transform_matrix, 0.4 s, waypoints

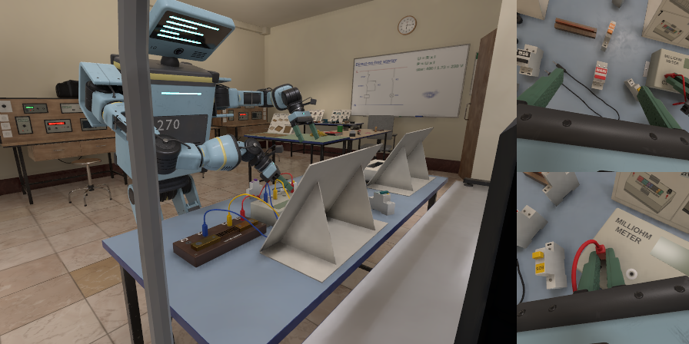R 482 217 83, 51 51 -69, 71 -70 0, 11. L 414 446 244, 50 0 -87, 0 -100 0, 110. Base. Camera 1098 -587 390, -68 70 -24, 72 69 -1
right matrix: 0.486 0.710 0.509 0.482 0.493 -0.704 0.511 0.217 0.722 0.003 -0.692 0.083; gripper: 0.011
left matrix: 0.866 0.003 0.500 0.414 0.002 -1.000 0.003 0.446 0.500 -0.002 -0.866 0.244; gripper: 0.110
base: 0.000 0.000 0.000

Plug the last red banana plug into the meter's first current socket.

right matrix: 0.496 0.710 0.500 0.482 0.501 -0.704 0.503 0.217 0.709 0.001 -0.705 0.081; gripper: 0.023
left matrix: 0.866 0.003 0.500 0.415 0.002 -1.000 0.002 0.447 0.500 -0.001 -0.866 0.244
